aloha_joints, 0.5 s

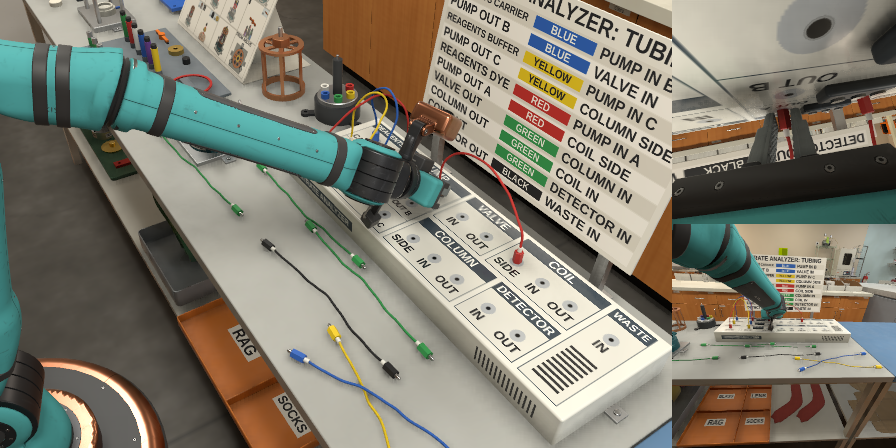R joints 25 8 110 69 28 -86, 818 -253 76, 82 9 -57, -11 99 0, 17. Camera 105 -848 769, 48 59 -65, 78 -63 0
[0.445, 0.140, 1.918, 1.202, 0.485, -1.494, 0.16]

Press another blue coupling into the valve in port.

[0.456, 0.111, 1.932, 1.175, 0.500, -1.470, 0.20]
